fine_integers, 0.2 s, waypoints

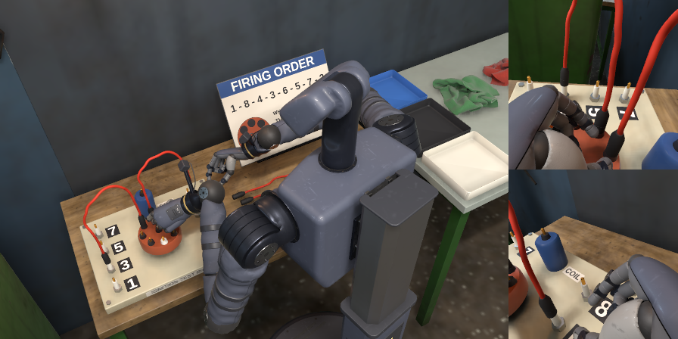R 499 51 127, -16 70 -70, 97 23 1, 16, tips 17 26 124, 15 70 125, 7 45 68, -10 40 59, -22 40 54. L 494 260 136, 70 3 -71, 2 -100 -2, 14, tips 16 -26 124, 15 -68 125, 6 -43 67, -10 -42 60, -22 -40 54. Base. Camera -459 571 1218, 59 -41 -70, -62 -78 -6
49906,5099,12668,-15079,-19206,-6494,1587,1675,2623,12374,1498,6951,12543,686,4468,6762,-999,4009,5938,-2169,3970,5352,49379,26011,13564,-28860,-191,-11785,1386,1617,-2636,12374,1505,-6752,12476,613,-4293,6661,-1016,-4227,5953,-2191,-3955,5353,0,0,0

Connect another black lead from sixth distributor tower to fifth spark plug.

49478,1457,12883,-15731,-19498,-6170,1613,1535,2486,12384,1501,6936,12569,583,4324,7302,-1009,4035,6220,-2069,3870,5852,49243,26135,12893,-29683,2099,-11234,1507,1573,-2579,12394,1505,-6852,12576,610,-4239,7235,-1016,-4027,6353,-2091,-3955,5853,4,3,6
